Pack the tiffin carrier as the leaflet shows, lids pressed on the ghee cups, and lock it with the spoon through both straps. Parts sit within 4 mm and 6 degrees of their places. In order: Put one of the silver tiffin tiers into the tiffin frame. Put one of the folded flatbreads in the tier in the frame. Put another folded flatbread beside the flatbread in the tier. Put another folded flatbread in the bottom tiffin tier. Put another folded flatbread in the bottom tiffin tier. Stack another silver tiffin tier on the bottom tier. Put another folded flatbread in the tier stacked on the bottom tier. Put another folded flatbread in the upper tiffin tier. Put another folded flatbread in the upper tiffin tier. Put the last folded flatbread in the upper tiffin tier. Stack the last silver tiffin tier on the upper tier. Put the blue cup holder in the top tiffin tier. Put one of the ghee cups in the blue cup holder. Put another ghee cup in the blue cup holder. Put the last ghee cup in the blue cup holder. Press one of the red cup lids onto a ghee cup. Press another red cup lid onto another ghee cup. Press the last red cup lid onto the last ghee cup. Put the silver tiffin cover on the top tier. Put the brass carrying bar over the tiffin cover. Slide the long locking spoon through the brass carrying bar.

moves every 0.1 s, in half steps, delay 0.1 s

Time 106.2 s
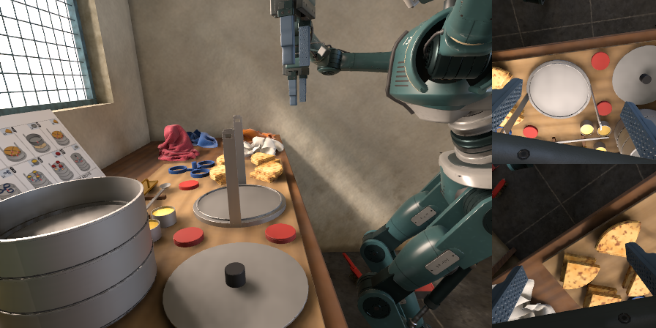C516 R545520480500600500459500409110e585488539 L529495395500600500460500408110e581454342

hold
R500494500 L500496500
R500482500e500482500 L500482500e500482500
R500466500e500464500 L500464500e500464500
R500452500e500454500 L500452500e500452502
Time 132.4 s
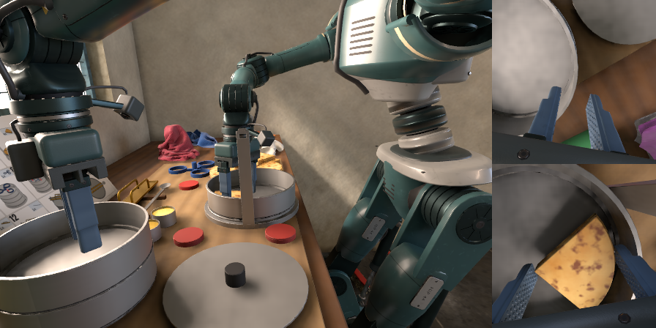C516 R497564403496600495445493417087e510494478 L455542325500600500566500425030e526468305

R500500500500500500504
R500500504
R503498522506500496500
R506496542514500491500
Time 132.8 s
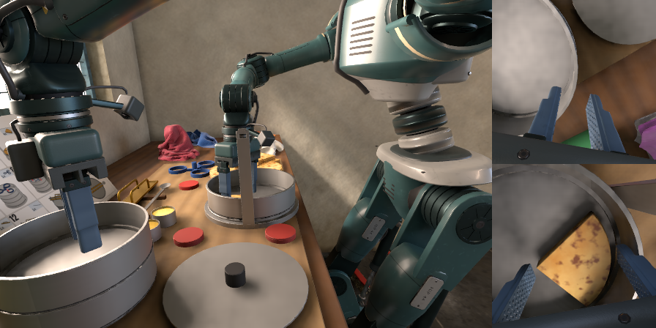C516 R497564403497600495445494417091e510494479 L455542325500600500566500425030e526468305

R506498546515500489500
R506504536512500491500
R503508520508500496500
R502510508
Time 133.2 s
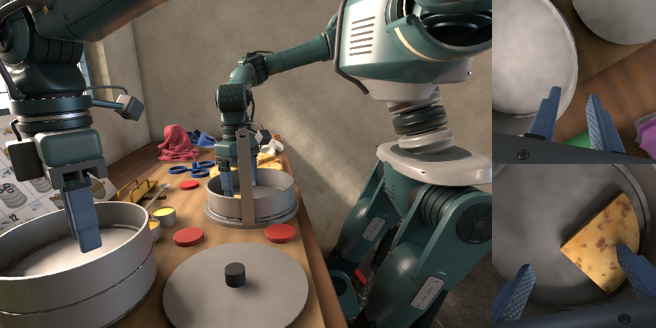C516 R498564412503600504445505417091e510493481 L455542325500600500566500425030e526468305

R500508498
R498504494
R496504494
R496504494
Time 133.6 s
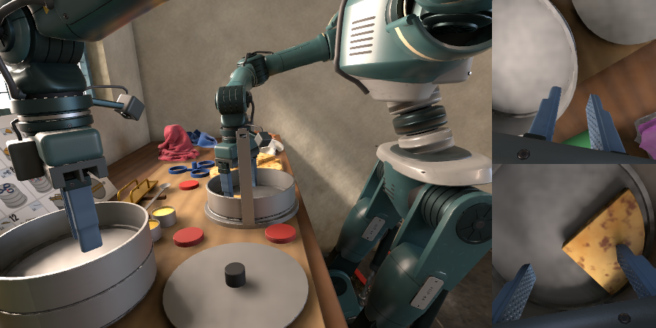C516 R498565411503600505445506417091e510493481 L455542325500600500566500425030e526468305

R498500498
R500492500
R494472502
R484452505500504500500
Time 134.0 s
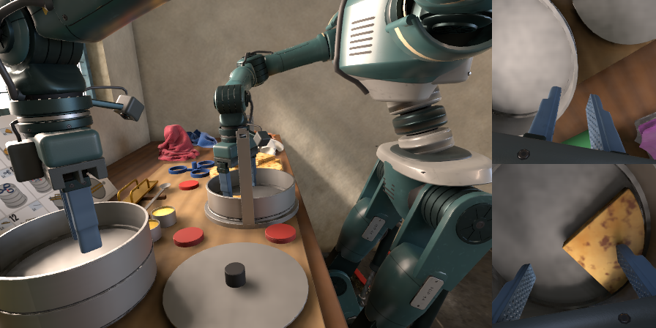C516 R497564411503600505445506417091e510493480 L455542325500600500566500425030e526468305

R467430512500510500500
R451418521500516500509
R436422537498526500500
R429436556498536502500
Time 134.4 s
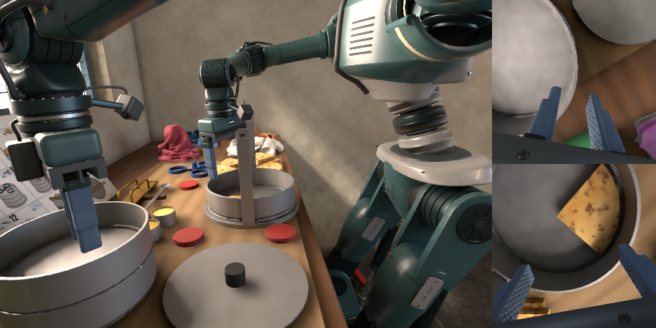C516 R489549414503600504438505422099e509486483 L455542325500600500566500425030e526468305

R436452577498548502500
R453466591498556502500
R481476605498558502500
R506486614500556502500
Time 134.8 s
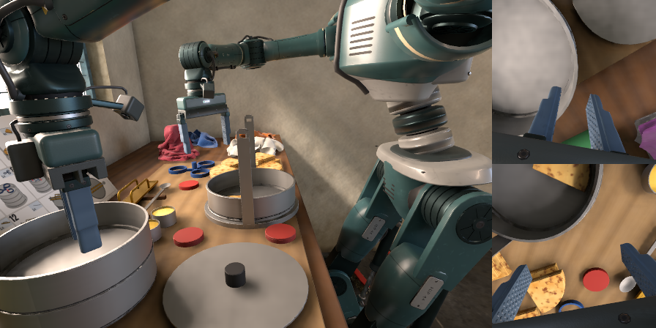C516 R477539431503600502414503449100e511480494 L455542325500600500566500425030e526468305

R520514613500554504500
R523540603500550504500
R521558593500546502500
R514562583500540500500
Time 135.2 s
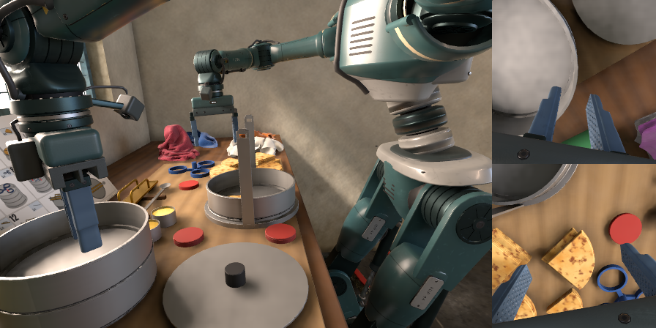C516 R481543454501600500401501486100e520481515 L455542325500600500566500425030e526468305

R507554562500528500500
R502540536500516500500
R499524516500508500500
R500512506
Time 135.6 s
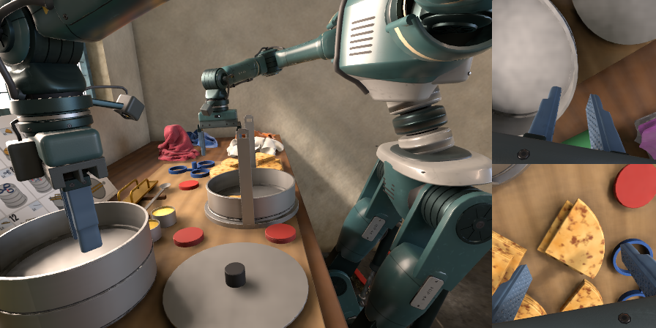C516 R483554465501600500400501504100e527486524 L455542325500600500566500425030e526468305

hold
hold
hold
R500516496
R498532494
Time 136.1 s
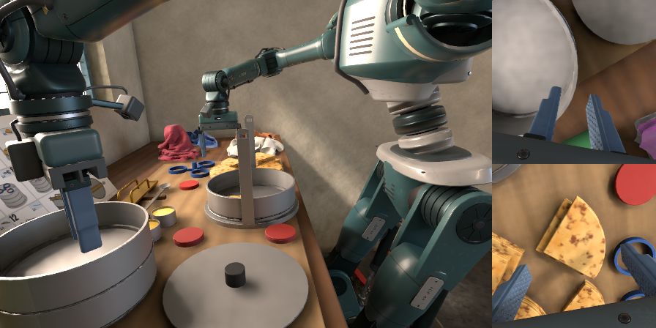C516 R483554466501600500400501505100e527486525 L455542325500600500566500425030e526468305

R500546496
R500552498
R500540498
R498522500
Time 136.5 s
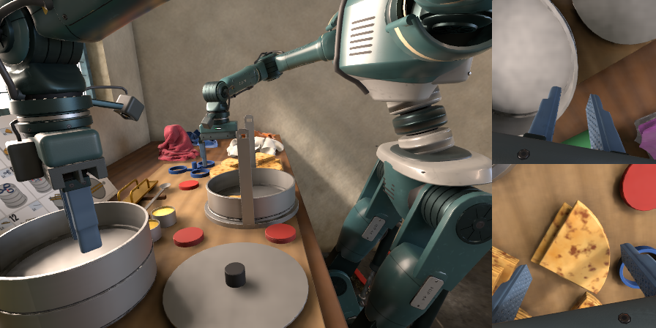C516 R483563465501600500400501505100e527490523 L455542325500600500566500425030e526468305

R498508500500500502500
hold
hold
R500500500500500500481
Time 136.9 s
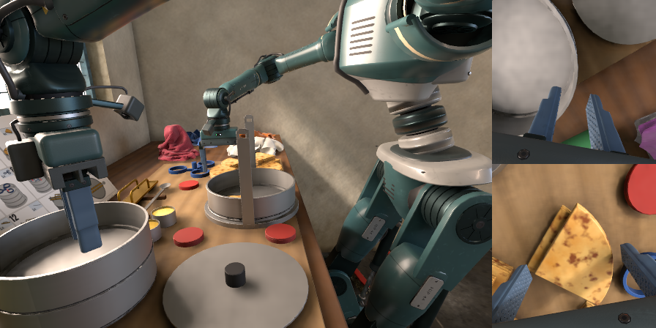C516 R482566465500600500400500505100e527492522 L455542325500600500566500425030e526468305

hold
hold
hold
hold
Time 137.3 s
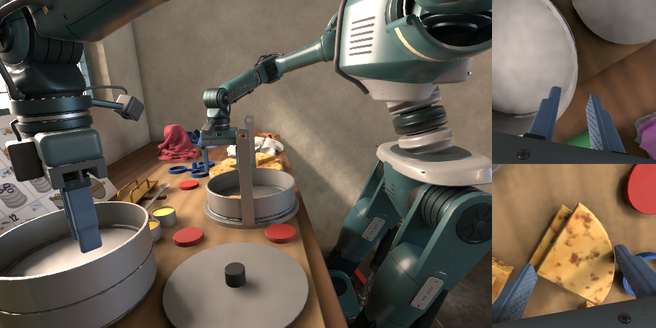C516 R482566465500600500400500505087e527492522 L455542325500600500566500425030e526468305

R502494500
R502484498500502500490
R501460490500506500500
R501438478500510500500e490468497
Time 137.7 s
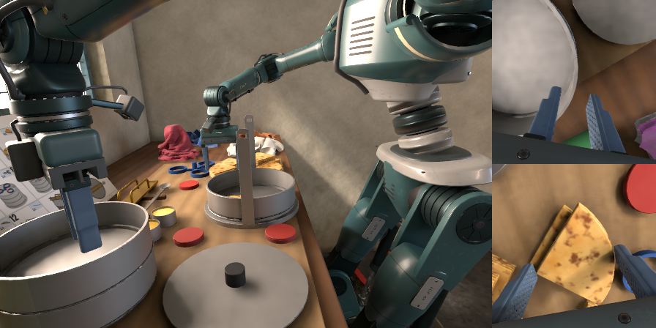C516 R483564464500600500400500506087e527491523 L455542325500600500566500425030e526468305

R500422466500514502500
R500422460500516502500
R500438468500514500500
R499458480500508500500
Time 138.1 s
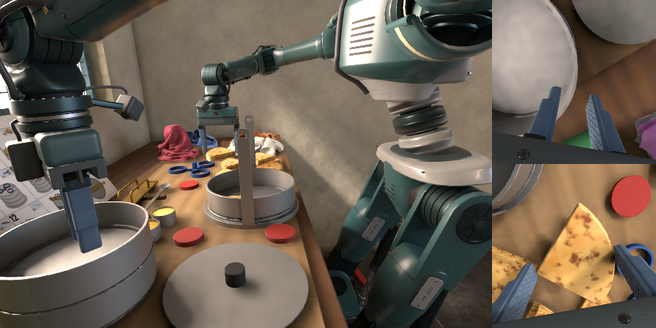C516 R483548457499600500401499516087e524485521 L455542325500600500566500425030e526468305

R497480490500504500500
R500492496
hold
hold
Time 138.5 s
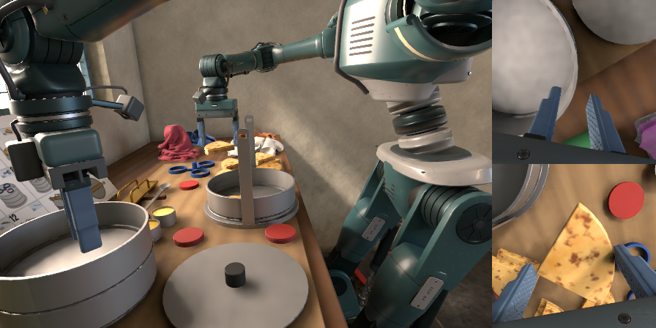C516 R483544455499600500402499519087e522482519 L455542325500600500566500425030e526468305

R500486498500502500500
R502466492500506500500
R501436482500512502500
R503418472502518502500
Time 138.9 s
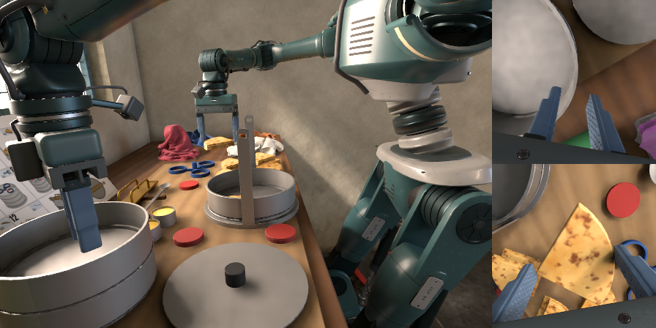C516 R483540454499600500402499522087e522481519 L455542325500600500566500425030e526468305

R496422454502528502500
R489444436502536502500
R482486419502544504500
R477526409502550504500
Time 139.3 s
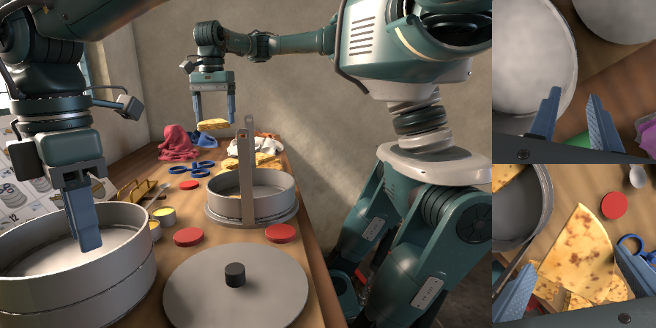C516 R481525443497600502410497543087e517474512 L455542325500600500566500425030e526468305

R485556409502550504500
R502570414500544504500
R537572430500532504500
R565568449500520504500
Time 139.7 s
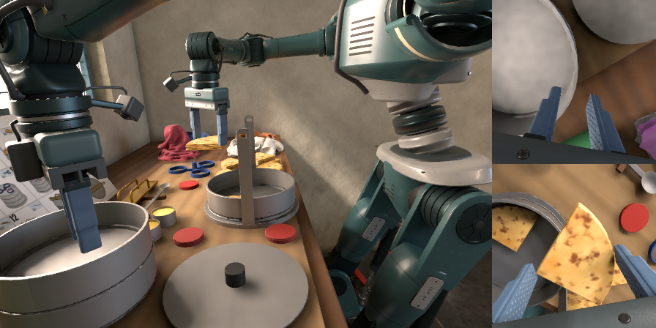C516 R480537425496600505430494571087e510479494 L455542325500600500566500425030e526468305

R578558468
R573548480
R550540491e502516498
R526532497
